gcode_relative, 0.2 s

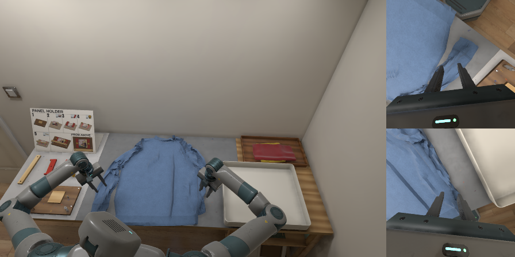R 583 -277 111, 5 14 -99, -64 -76 -14, 42. L 579 311 110, 6 -14 -99, -68 72 -14, 44. Base. Camera -168 -234 1349, 71 3 -70, 5 -100 2

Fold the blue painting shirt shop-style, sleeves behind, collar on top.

T1 G91 G1 X-10.4 Y0.9 Z-5.8 A-1.6 B-0.6 C6.3 S41.9
T2 G91 G1 X-11.9 Y5.1 Z-6.7 A1.6 B-0.6 C-6.9 S43.9
